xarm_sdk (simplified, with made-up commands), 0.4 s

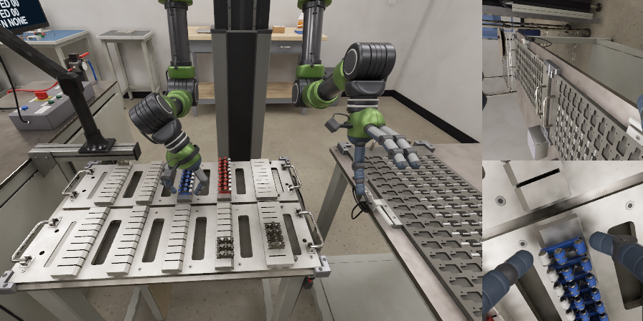R 498 -193 42, -1 -9 -100, -24 -97 9, 70, tips 0 -34 145, 12 31 147, -12 74 147. L 671 221 223, 88 0 -47, -47 0 -88, 126, tips 0 75 145, 12 -74 147, -12 -74 147. Base. Camera 987 -71 512, -79 6 -61, 6 100 2
right.set_servo_cartesian([498.4, -192.8, 42.3, 175.1, -0.4, -13.9])
right.set_gripper_position(469)
right.move_thumb(0.0, -34.2, 145.2)
right.move_index(11.5, 31.1, 147.1)
right.move_middle(-11.5, 73.7, 146.7)
left.set_servo_cartesian([670.6, 220.6, 223.3, -117.9, -0.2, -89.9])
left.set_gripper_position(850)
left.move_thumb(0.0, 75.2, 145.4)
left.move_index(11.5, -74.0, 146.6)
left.move_middle(-11.5, -74.0, 146.6)
base.move(0.0, 0.0, 0.0)

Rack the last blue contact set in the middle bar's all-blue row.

right.set_servo_cartesian([498.6, -192.4, 59.8, 175.2, -0.6, -13.9])
right.set_gripper_position(467)
right.move_thumb(0.0, -34.5, 145.1)
right.move_index(11.5, 30.9, 147.0)
right.move_middle(-11.5, 73.6, 146.8)
left.set_servo_cartesian([670.4, 220.5, 223.4, -117.9, -0.2, -89.9])
left.move_index(11.5, -74.1, 146.5)
left.move_middle(-11.5, -74.1, 146.5)
base.move(0.1, 0.0, 0.0)
